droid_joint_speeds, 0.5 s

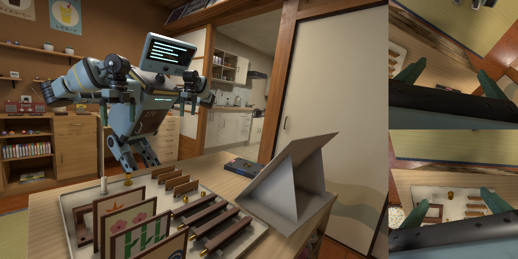R joints 27 86 30 113 98 -113 26, 371 -494 231, 1 3 -100, 3 100 3, 110. L joints 121 -4 -65 89 88 -115 93, 425 -77 247, 0 0 -100, 0 100 0, 110. Torso joints 328. Base. Camera 961 -948 360, -48 86 -19, 86 50 9

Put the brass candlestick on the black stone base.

[0.59, -0.11, -0.75, -0.19, -0.17, 0.11, -0.09, 0.00, -0.01, 0.00, 0.00, 0.00, 0.00, 0.00, 0.00, 0.00, 0.003, 0.000, 0.000, 0.000]
